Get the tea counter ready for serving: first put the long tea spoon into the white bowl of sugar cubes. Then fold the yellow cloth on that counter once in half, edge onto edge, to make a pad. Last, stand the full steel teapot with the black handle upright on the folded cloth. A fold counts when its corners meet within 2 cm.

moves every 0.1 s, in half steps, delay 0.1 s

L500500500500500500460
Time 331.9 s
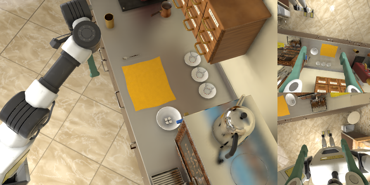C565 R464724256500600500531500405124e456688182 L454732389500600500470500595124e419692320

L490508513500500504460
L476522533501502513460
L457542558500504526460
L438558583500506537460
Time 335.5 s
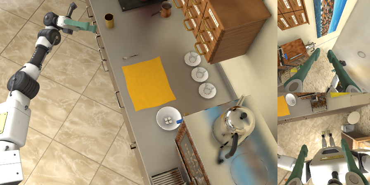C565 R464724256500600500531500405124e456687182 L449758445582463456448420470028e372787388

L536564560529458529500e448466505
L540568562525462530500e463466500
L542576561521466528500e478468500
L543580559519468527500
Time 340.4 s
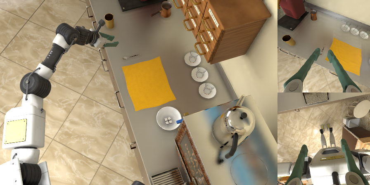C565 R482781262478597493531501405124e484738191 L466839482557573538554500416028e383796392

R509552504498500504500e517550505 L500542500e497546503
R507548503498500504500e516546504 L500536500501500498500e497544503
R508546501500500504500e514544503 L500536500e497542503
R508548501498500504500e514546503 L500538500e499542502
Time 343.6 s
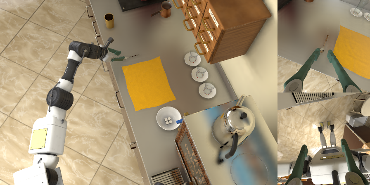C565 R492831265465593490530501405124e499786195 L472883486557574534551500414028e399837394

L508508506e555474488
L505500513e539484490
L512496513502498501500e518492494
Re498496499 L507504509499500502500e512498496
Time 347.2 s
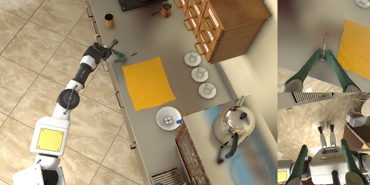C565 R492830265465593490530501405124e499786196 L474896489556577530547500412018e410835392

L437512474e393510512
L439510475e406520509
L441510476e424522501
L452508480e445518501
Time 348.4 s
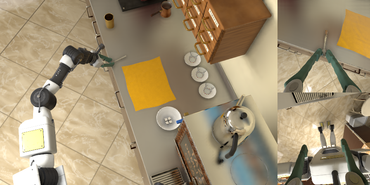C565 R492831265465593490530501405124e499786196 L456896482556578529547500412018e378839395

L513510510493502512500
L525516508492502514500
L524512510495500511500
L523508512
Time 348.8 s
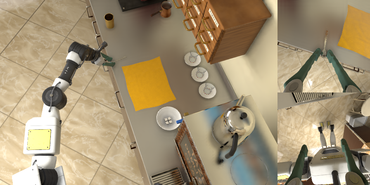C565 R491830265466593490530501405124e499786196 L457896483549583525546499411025e394834394

L510508508
hold
hold
L504506502500502500491
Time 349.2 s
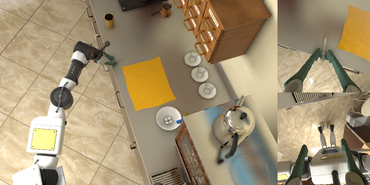C565 R492830265466593490530501405124e499786195 L459896484548584525546500411025e403833393

hold
hold
hold
hold
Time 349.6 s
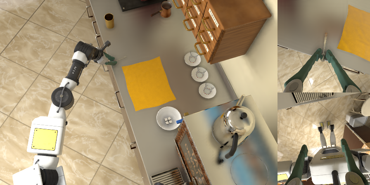C565 R492831265465593490530501405124e499786196 L460896484548584525546500411017e404833393

hold
L492508494
L482506491e451508508
L473506491e453512509
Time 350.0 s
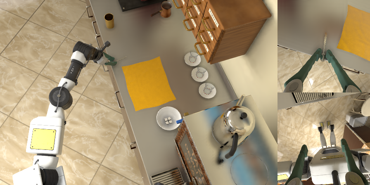C565 R492831265465593490530501405124e499786196 L459896483548584525546500411018e401833393

L477506493e455512505
Le469506502
L494504500
hold
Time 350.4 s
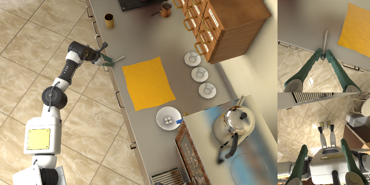C565 R492831265465593490530501405124e499787195 L456896482548584525546500411017e393834395

hold
L498504499500500500511
hold
hold
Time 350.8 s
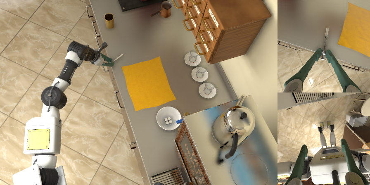C565 R492830265465593490530501405124e499787196 L456896482548584525546500411017e392834395

hold
hold
hold
hold
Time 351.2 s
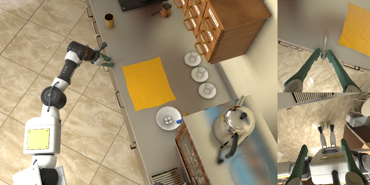C565 R492830265465593490530501405124e499787195 L455896482548584525546500411027e392834395

hold
L492510494
L482514491
L481514492
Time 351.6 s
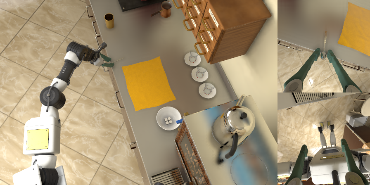C565 R492831265465593490530501405124e499787196 L454897481549584525546500411028e391835395

hold
hold
hold
L497502501500500500472
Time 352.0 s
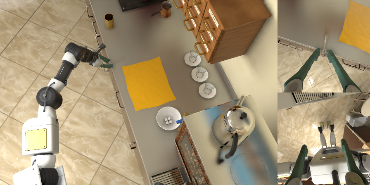C565 R492831265465593490530501405124e499787195 L453898481549584525546500411028e386836395

hold
hold
hold
hold
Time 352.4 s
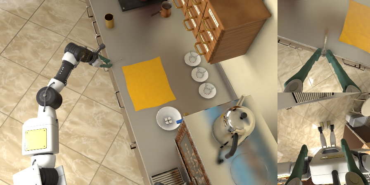C565 R492831265465593490530501405124e499787195 L453898481549584525546500411018e386836395

hold
hold
hold
hold
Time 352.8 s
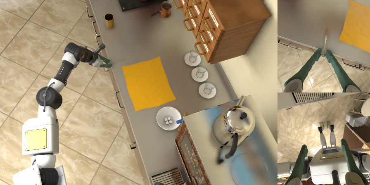C565 R492831265465593490530501405124e499787195 L453898481549584525546500411018e386836395

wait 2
L499502502
hold
L500500500
hold
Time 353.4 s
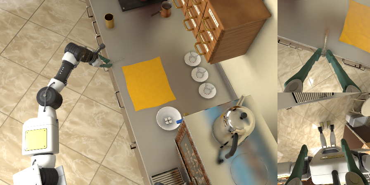C565 R492831265465593490530501405124e499787195 L453898481549584525546500411018e386836395

L500496500
L503476499
L507454494
L523446475501498498500
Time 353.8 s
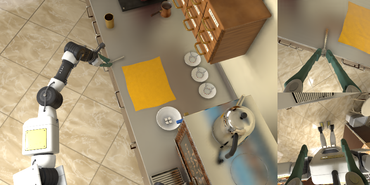C565 R492831266465593490530501405124e499787195 L453895481549584525546500411018e387835395

L542448455502498496500
L553462444504498495500e458524502
L558480437503498493500e462532502
L562488434503500493500e467526502
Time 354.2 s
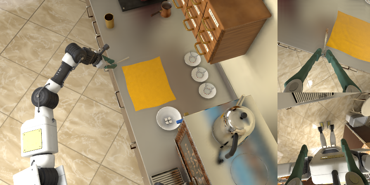C565 R492831265465593490530501405124e499787195 L462885471550582528548501412018e381836395

L572486426504500491500
L581484412505498489500
L588482406505498489500
L590482407505498489500
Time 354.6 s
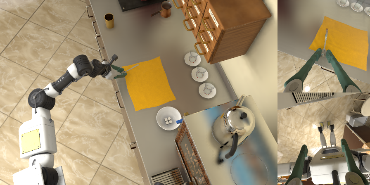C565 R492831265465593490530501405124e499787196 L479882453555577532549501413018e375840394

L588484406505498489500
L588484406505498489500
L587484408505498489500
L587484408506498490500
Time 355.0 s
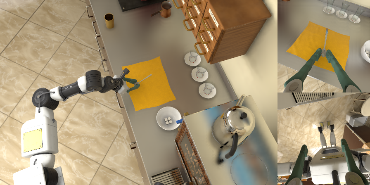C565 R492831265465593490530501405124e499787196 L498878433560571537551500414018e380840395

L588482406506498490500e565484499
L588482406504498491500e574476494
L587482408504498491500e583472493
L586488408506498492500e590474487
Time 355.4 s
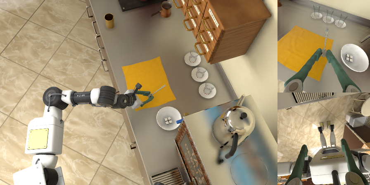C565 R492830265465593490530501405124e499786196 L517874412565565541553500415018e394837395

L582500406505498493500e592482477
L576512410502500494500e594488476
Re496496498 L560526427
L541538448e552508485
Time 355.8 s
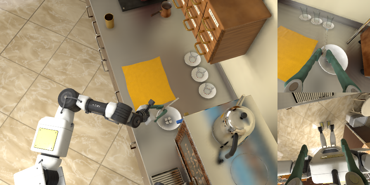C565 R492831265465593490530501405124e499787195 L534876392567561543554500416018e415832390

Re497488501 L524544469e533520492
L508558486
L506548496
L499546497500500500500e498530504
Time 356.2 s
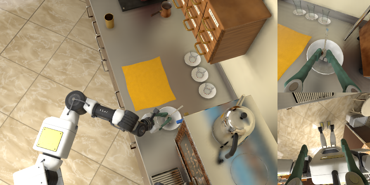C565 R492830265465593490530501405124e499785195 L539885386567560543554500416018e423835388

L500522500e500520500
hold
L497504501
hold
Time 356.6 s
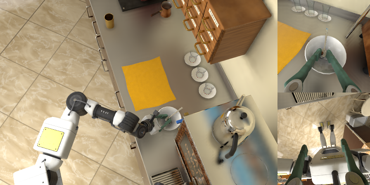C565 R492831265465593490530501405124e499786195 L539889386567560543554500416018e423839388

L497504501500500500516
hold
hold
hold
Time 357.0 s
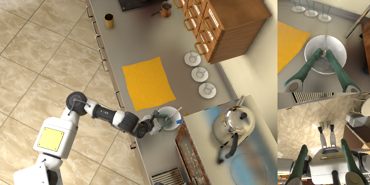C565 R492831265465593490530501405124e499786195 L539889386567560543554500416025e422839389

hold
hold
L500496500
L498476499
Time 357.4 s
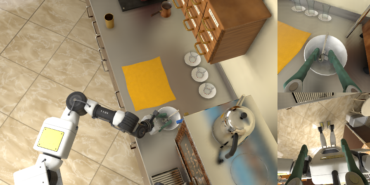C565 R492831265465593490530501405124e499786195 L539890386567560543554500416034e422839389

L496452500
L490434509499500502500
L484430524
L474454558499502502500
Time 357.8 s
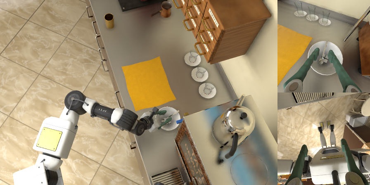C565 R492831265465593490530501405124e499786195 L537878387567561543554500416034e422835388

L464482593498504504500
L456498614496504505500e424508523
R499500502 L454502617497506503500e421510517
L454502617498506504500e434510514
